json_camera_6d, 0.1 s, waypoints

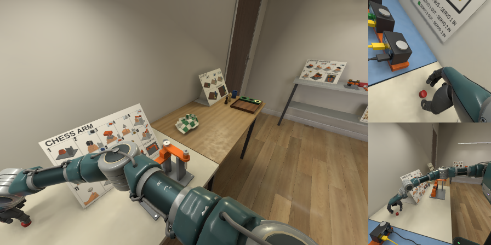R -572 334 480, 0 84 54, -99 -7 12, 43, tips 15 18 125, 23 75 126, 6 75 126, -10 40 66, -22 39 60. Base. Head -44 33. Camera 1369, 0 -84 -54
{"arm": {"position": [-0.572, 0.334, 0.480], "rotation": [-0.143, 0.535, -0.833, -0.990, -0.073, 0.123], "gripper": 0.043, "thumb": [0.015, 0.018, 0.125], "index": [0.023, 0.075, 0.126], "middle": [0.006, 0.075, 0.126], "ring": [-0.010, 0.040, 0.066], "little": [-0.022, 0.039, 0.060]}, "base": [0.000, 0.000, 0.000], "head": [-0.769, 0.570]}

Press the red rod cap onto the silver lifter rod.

{"arm": {"position": [-0.572, 0.335, 0.483], "rotation": [-0.145, 0.538, -0.830, -0.990, -0.080, 0.120], "gripper": 0.043, "thumb": [0.015, 0.018, 0.124], "index": [0.023, 0.075, 0.126], "middle": [0.006, 0.076, 0.125], "ring": [-0.010, 0.041, 0.065], "little": [-0.021, 0.040, 0.059]}, "base": [0.000, 0.000, 0.000], "head": [-0.768, 0.570]}
